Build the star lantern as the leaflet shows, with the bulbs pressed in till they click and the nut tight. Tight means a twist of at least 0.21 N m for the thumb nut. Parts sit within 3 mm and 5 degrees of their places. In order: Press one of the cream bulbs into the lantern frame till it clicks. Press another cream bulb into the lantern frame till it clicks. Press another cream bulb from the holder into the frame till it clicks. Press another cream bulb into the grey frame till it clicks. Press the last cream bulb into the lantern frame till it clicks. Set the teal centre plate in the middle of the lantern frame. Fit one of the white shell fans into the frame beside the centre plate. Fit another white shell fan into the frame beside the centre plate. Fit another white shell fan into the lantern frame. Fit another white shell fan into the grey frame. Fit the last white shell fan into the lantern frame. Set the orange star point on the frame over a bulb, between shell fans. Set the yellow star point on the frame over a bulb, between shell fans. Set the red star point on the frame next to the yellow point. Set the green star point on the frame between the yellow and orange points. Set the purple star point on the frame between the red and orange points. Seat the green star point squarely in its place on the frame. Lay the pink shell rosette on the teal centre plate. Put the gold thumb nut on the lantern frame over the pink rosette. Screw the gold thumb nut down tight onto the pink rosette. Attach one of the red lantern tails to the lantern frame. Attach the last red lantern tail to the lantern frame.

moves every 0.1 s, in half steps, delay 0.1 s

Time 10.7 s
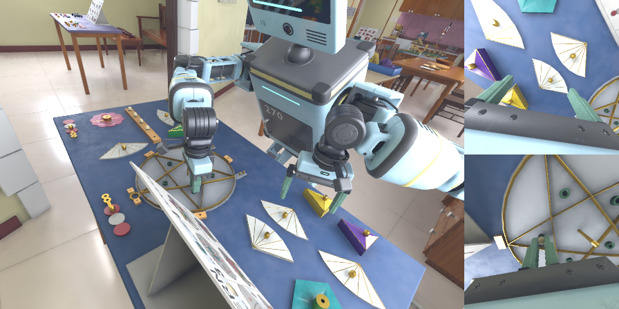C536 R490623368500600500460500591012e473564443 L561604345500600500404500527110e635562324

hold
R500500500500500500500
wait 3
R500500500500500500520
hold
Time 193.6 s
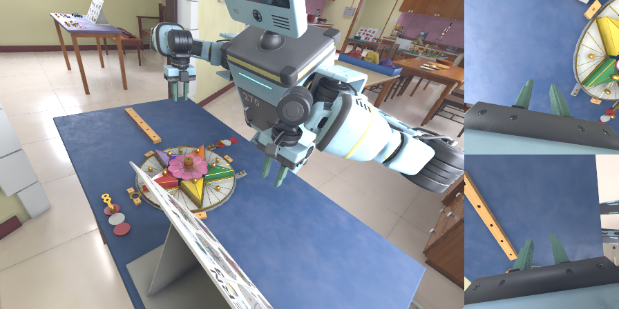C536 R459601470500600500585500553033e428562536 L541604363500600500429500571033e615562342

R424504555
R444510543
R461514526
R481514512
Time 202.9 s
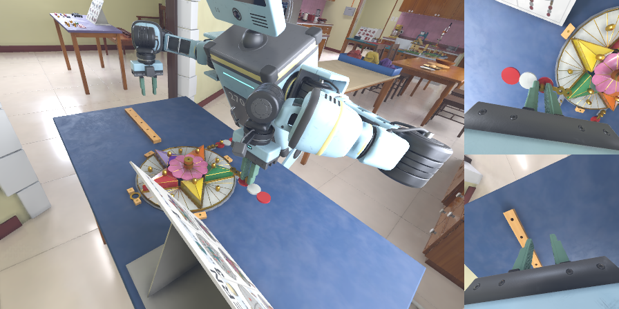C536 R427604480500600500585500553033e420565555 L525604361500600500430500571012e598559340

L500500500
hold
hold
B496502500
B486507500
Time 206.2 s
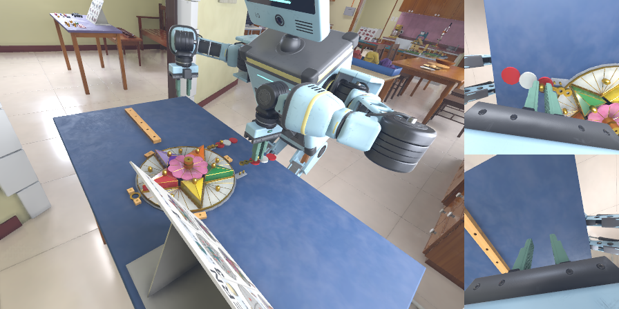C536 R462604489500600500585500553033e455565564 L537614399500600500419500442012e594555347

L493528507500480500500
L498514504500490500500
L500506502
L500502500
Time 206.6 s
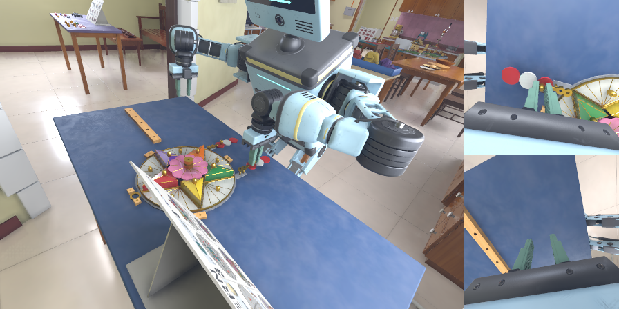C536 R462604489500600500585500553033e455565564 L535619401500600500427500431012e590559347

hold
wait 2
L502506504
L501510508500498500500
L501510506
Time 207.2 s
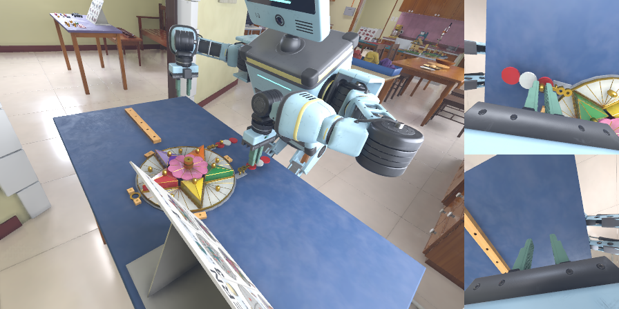C536 R462604489500600500585500553033e455565564 L535620401500600500427500432012e590559347

L502510504
L500510502
L500508502
L500508500
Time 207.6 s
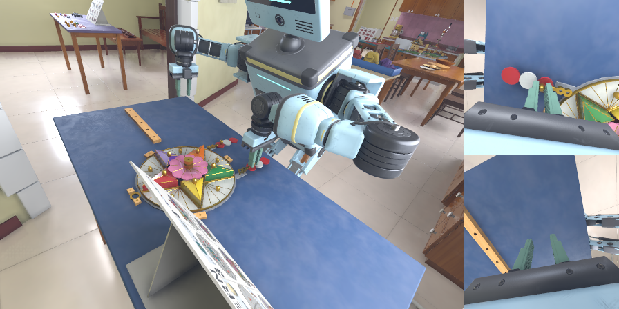C536 R462604489500600500585500553033e455565564 L536622402501600500428500431012e589560347

L500510500e502498498
L500510500
L500508500500498500500
L500508502
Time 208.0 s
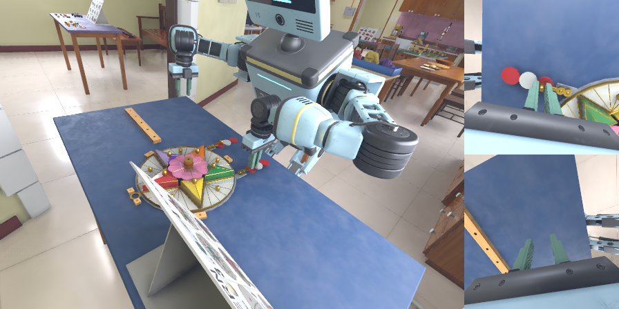C536 R462604489500600500585500553033e455565564 L536624402500600500428500431012e589561347

L500506502
L498504500
hold
L500502500
hold
L500502500500500500521
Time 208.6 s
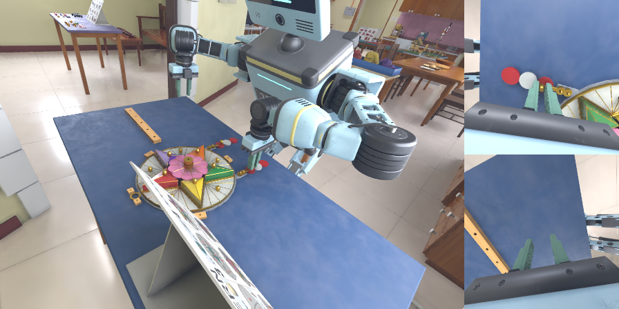C536 R462604489500600500585500553033e455565564 L536625402500600500428500430012e589561347

hold
hold
hold
L500498500
L500484500
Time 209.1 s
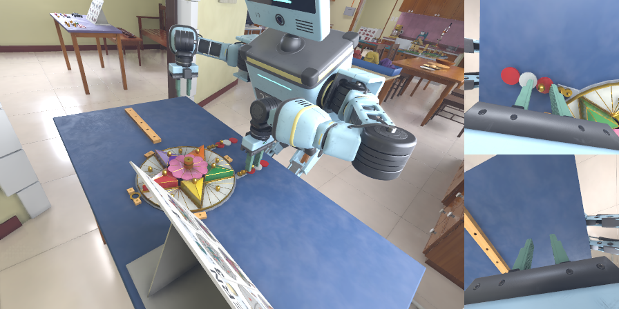C536 R462604489500600500585500553033e455565564 L536625402500600500428500430033e589561347

L500464500
L502438498
L505418492
L514406481e534448499
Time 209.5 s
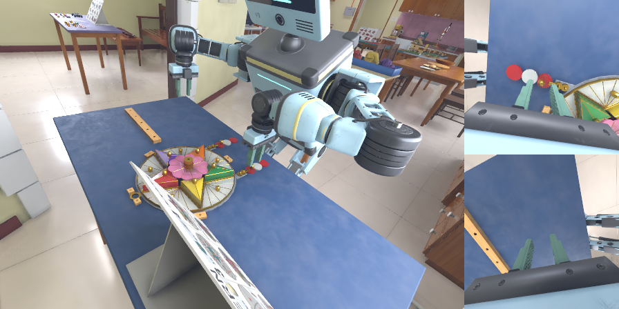C536 R462604489500600500585500553033e455565564 L536617402500600500428500430033e590558347

L525408466e553454497
L542428444e581474494
L554454425
L557480413
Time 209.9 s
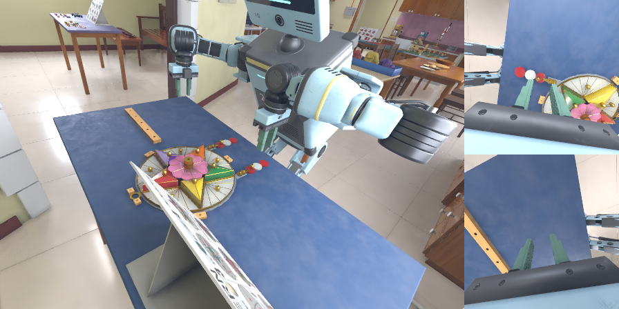C536 R461604489500600500585500553033e455565564 L541598394500600500428500430033e602549347

L555494409
L552502421
L544506438
L530514457
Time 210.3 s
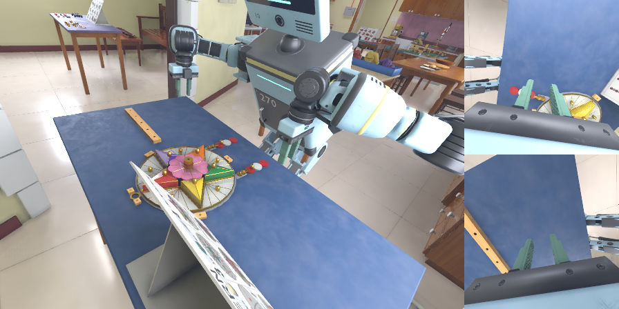C536 R462604489500600500585500553033e455565564 L554596376500600500428500430033e624553347

L519520474
L509516489
L502506498
L500502500
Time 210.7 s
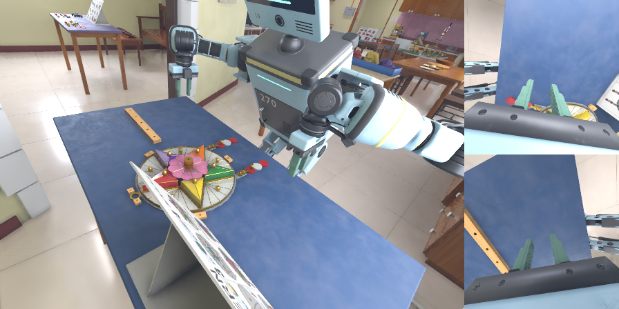C536 R462604489500600500585500553033e455565564 L558599369500600500428500430033e631557348

hold
hold
hold
hold
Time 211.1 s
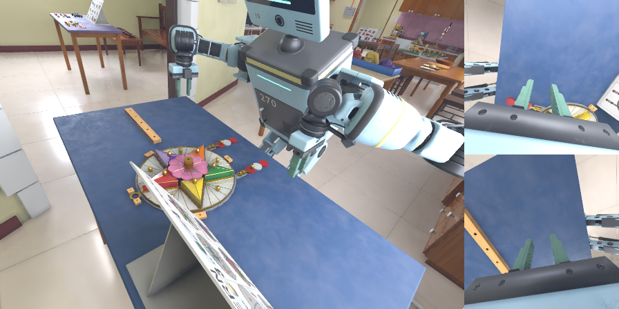C536 R462604489500600500585500553033e455565564 L558599369500600500428500430033e631557348

hold
hold
hold
hold
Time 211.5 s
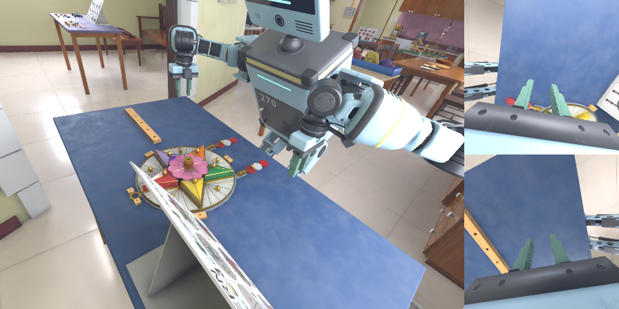C536 R462604489500600500585500553033e455565564 L558599369500600500428500430033e631557348

done
